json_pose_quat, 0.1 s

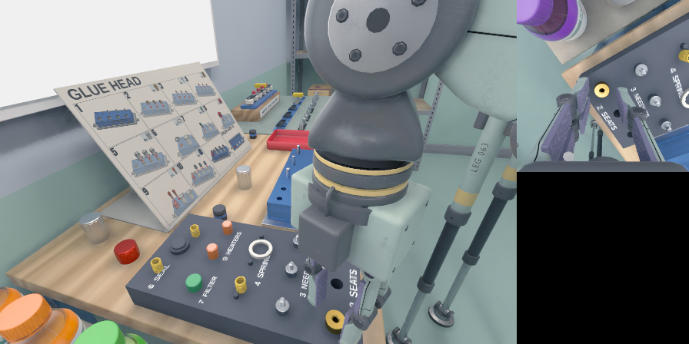R 700 -1 35, 0 0 -100, 26 -96 0, 34. Base. Camera 828 105 277, -37 -80 -48, -89 45 -6
{"arm": {"position": [0.700, -0.001, 0.035], "rotation": [0.000, 0.991, 0.133, 0.000], "gripper": 0.034}, "base": [0.000, 0.000, 0.000]}

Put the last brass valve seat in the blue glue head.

{"arm": {"position": [0.700, -0.001, 0.025], "rotation": [0.000, 0.991, 0.134, 0.000]}}
